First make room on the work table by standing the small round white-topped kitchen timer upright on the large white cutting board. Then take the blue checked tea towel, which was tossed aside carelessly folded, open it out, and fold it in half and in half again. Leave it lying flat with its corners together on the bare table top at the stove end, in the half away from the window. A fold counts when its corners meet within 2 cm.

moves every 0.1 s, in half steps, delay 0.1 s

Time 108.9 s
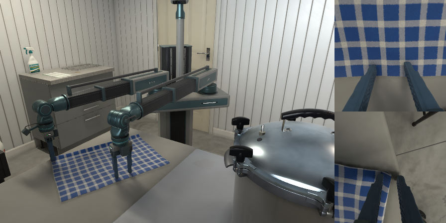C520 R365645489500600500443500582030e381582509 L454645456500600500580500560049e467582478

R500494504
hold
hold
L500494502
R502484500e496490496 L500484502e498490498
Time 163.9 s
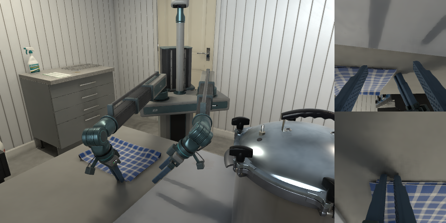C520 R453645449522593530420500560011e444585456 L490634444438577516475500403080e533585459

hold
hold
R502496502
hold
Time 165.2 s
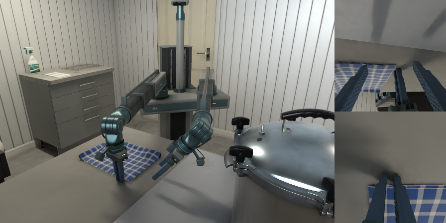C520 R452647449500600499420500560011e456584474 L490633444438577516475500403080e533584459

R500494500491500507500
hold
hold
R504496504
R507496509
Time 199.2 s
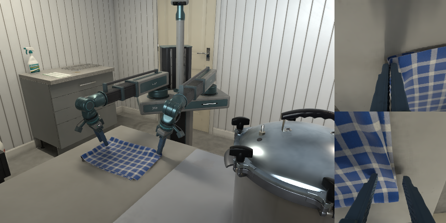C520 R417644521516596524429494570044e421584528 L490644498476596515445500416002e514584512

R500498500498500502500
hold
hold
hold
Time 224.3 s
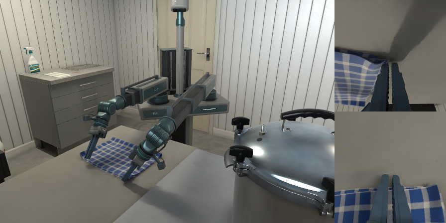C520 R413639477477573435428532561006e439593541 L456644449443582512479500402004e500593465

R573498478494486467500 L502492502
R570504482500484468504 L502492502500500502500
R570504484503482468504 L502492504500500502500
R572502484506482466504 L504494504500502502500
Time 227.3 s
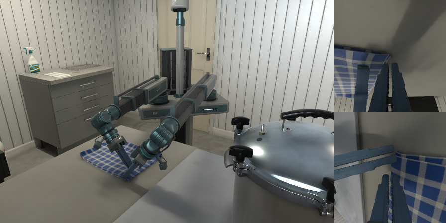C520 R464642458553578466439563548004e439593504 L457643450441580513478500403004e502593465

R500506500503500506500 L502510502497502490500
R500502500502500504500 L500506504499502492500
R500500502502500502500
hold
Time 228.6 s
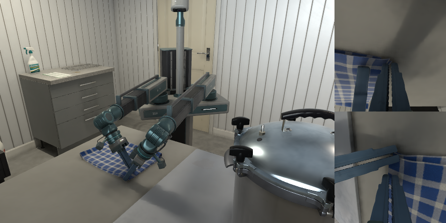C520 R465643459550580468437559550004e441593504 L458645451446583512478500403004e500593467

L504498504
hold
R502498502
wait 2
R505498509
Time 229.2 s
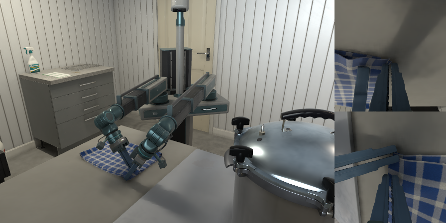C520 R465643460550580468437559550004e442593504 L458645451446583512478500403004e500593467

R510498515
R516498522500500502500
R517498526
R517496528500502500500
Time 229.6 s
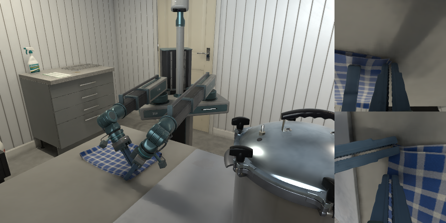C520 R469644465550581468437559550004e445593508 L458645451446583512478500403004e500593467

R517496526
R516498522
R512498517
hold
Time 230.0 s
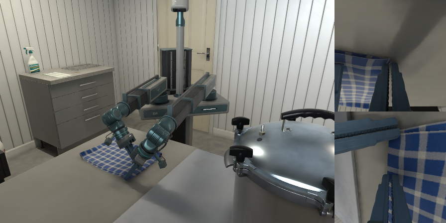C520 R471644469549581467437559551004e448593513 L458645451446583512478500403004e500593467

hold
hold
hold
R502500502502500502500
R502504502504498504500
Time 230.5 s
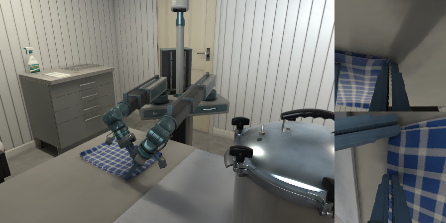C520 R471644469549581468436558551004e448593513 L458645451446583512478500403004e500593467

hold
hold
hold
L504498504
L505500507
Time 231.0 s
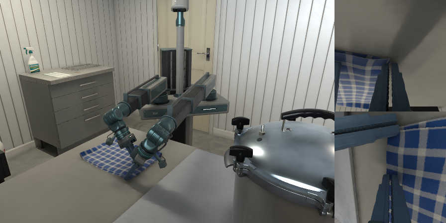C520 R471644469548582469436557551003e448593513 L458645452446583512478500403004e500593468

L505500509498502498500
L505500509
L505500509
L505500507
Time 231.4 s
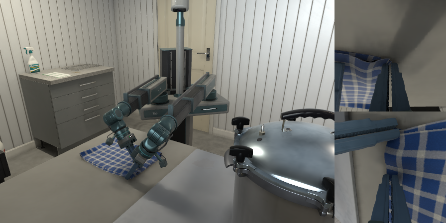C520 R471644469548582469436557551003e448593513 L459645453447584512477500403004e501593469

hold
L504500504
hold
hold
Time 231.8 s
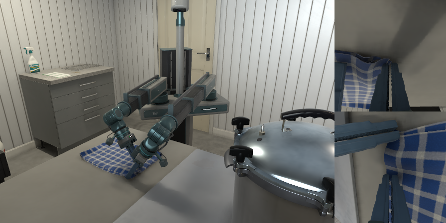C520 R471644469548582469436557551003e448593513 L459645453447584512477500403004e501593469

L500500500
L500500498
L496500496
L495500491
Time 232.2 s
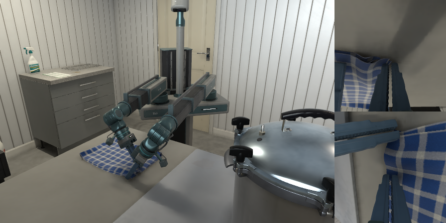C520 R471644469548582469436557551003e448593513 L459645453447584513477500403005e500593469

L495498491500500500500
L497494494502500504500
L497490494499500506500
L495490491499500506500
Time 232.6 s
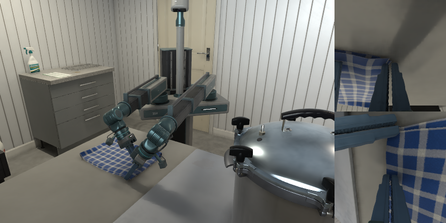C520 R471644469548582469436557551002e448593513 L458645451445582513477500403004e501593467

L493494489
L493496487
L493500491500500498500
L496502496498500496500
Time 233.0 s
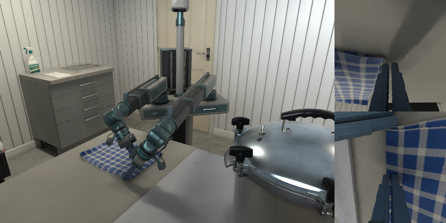C520 R471644469548582469436557551003e448593513 L456644449444582514477500403004e499593464

hold
L502500500498500498500
hold
L500498502
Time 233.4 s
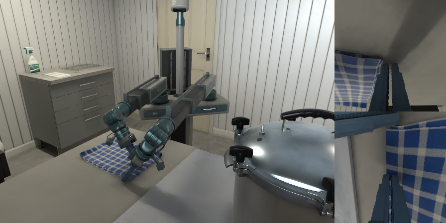C520 R471644469548582469436557551003e448593513 L456645448446583513477500403004e498593464

hold
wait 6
L502498500500500498500
hold
L502498504
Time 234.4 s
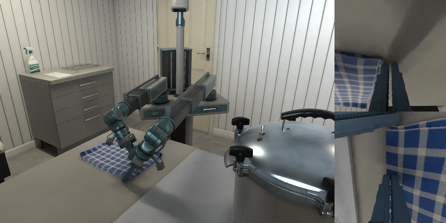C520 R471644469548582469436557551003e448593513 L456645448446583513477500403004e498593464

L503498506500498498500
L505498509
L507498511
L507496511
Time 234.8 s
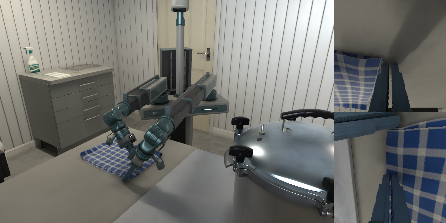C520 R471644469548582469436557551003e448593513 L457646450447584513478500403004e499593466

L507496509
hold
hold
hold
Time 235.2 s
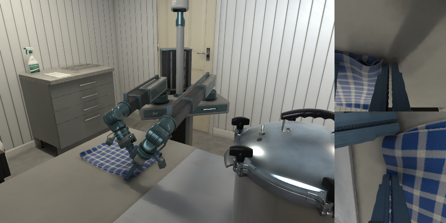C520 R471644469548582469436557551003e448593513 L458646451447584513478500403004e499593467

R502492500498500498500
R500484498495502491500
R498476498493504487500
R496472500494506483500
R490476497502514482500
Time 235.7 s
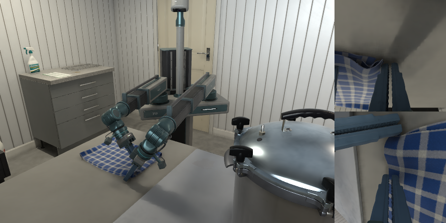C520 R471641468555576464443565550004e444593515 L458646451447584513478501403004e499593467

R484482496512522481500
R480484496516526482500
R481486494518526482500
R483488494518526482500
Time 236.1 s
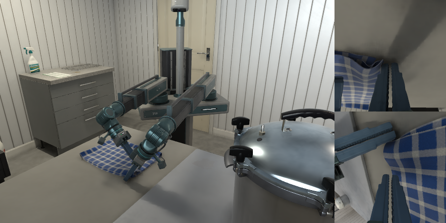C520 R467638467558572462461566564004e439593514 L458646451447584513478501403004e499593467

R479490492518526484500
R480492484518522486500
R483494476517520488500
R483498474515518492500
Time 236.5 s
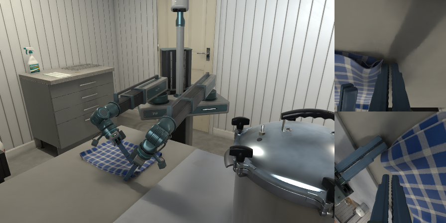C520 R462637464560570461482559578004e434593511 L458646451447584513478501403004e499593467

R483498476515516494500
R488502483510512497500
R497504492508506503500
R502504498
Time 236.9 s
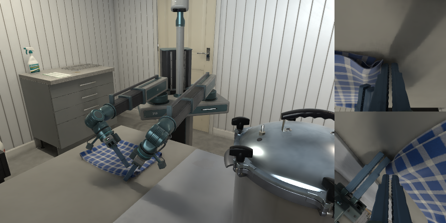C520 R459638459558572462493551585004e432593506 L458646451447584513478501403004e499593467

R502502500502500504500
hold
hold
hold
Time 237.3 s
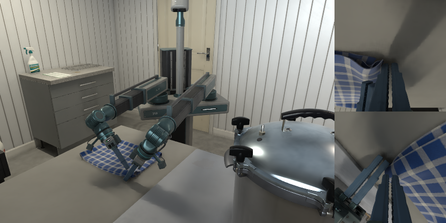C520 R459639458557573462492551586004e433593506 L458646451447584513478501403004e499593467

R498498502502500502500
R494500501
R488502501502500504500
R486504502504500504500
R494506503506500505500
